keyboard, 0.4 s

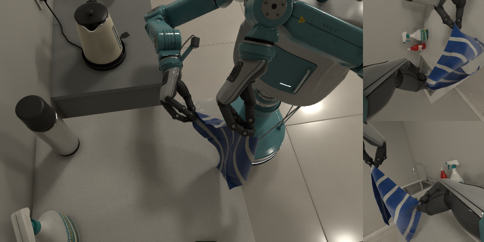R 44 645 321, 63 46 -62, -61 -20 -77, 0, tips 15 40 125, 21 48 125, 4 47 125. L 150 498 225, 45 65 -61, 88 -21 41, 0, tips 12 -46 124, 22 -50 126, 3 -50 126. Camera 1749, 2 90 43, 100 -3 0

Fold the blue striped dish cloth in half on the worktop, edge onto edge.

R> a10 r20 w11 i5 q3 j8 L> d13 f6 w8 i8 q8 j11
